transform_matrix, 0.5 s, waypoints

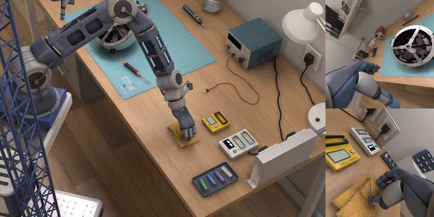R 318 -652 782, 0 0 -100, -70 -71 0, 35, tips 12 15 104, 18 63 104, 3 63 105, -11 61 103. L 632 -94 993, 0 0 -100, -100 0 0, 81, tips 13 10 103, 18 -89 104, 3 -89 105, -11 -90 102. Camera -909 -828 2313, 65 14 -75, 24 -97 2
right matrix: 0.714 -0.700 0.000 0.318 -0.700 -0.714 0.004 -0.652 -0.002 -0.003 -1.000 0.782; gripper: 0.035; thumb: 0.012 0.015 0.104; index: 0.018 0.063 0.104; middle: 0.003 0.063 0.105; ring: -0.011 0.061 0.103
left matrix: 0.000 -1.000 -0.002 0.632 -1.000 0.000 0.001 -0.094 -0.001 0.002 -1.000 0.993; gripper: 0.081; thumb: 0.013 0.010 0.103; index: 0.018 -0.089 0.104; middle: 0.003 -0.089 0.105; ring: -0.011 -0.090 0.102

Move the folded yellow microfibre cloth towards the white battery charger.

right matrix: 0.714 -0.700 0.000 0.320 -0.700 -0.714 0.003 -0.645 -0.002 -0.003 -1.000 0.828; gripper: 0.049; thumb: 0.013 0.008 0.104; index: 0.018 0.071 0.105; middle: 0.003 0.071 0.105; ring: -0.011 0.071 0.102
left matrix: 0.000 -1.000 -0.001 0.631 -1.000 0.000 0.000 -0.094 0.000 0.001 -1.000 0.993
